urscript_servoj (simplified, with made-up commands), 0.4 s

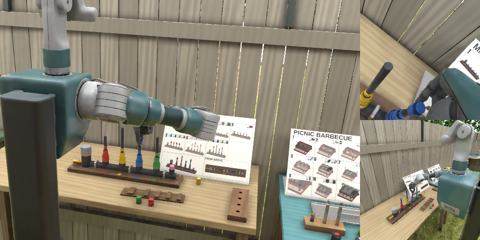R joints 64 47 -77 118 37 -80 71, 525 -97 178, 0 0 -100, 100 0 0, 7, tips 15 32 124, 15 62 125, 6 45 62, -10 43 56, -22 42 51. Torso joints 819. Base. Camera -869 -568 745, 93 20 -30, 22 -97 5
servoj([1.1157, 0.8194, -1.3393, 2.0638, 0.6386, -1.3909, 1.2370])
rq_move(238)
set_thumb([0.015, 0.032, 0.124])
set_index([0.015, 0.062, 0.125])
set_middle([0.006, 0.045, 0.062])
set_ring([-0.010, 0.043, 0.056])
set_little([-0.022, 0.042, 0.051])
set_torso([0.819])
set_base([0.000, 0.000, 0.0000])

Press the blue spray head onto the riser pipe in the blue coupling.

servoj([1.1147, 0.8160, -1.3380, 2.0503, 0.6503, -1.3852, 1.2292])
rq_move(255)
set_thumb([0.017, 0.058, 0.114])
set_index([0.021, 0.035, 0.113])
set_ring([-0.010, 0.042, 0.056])
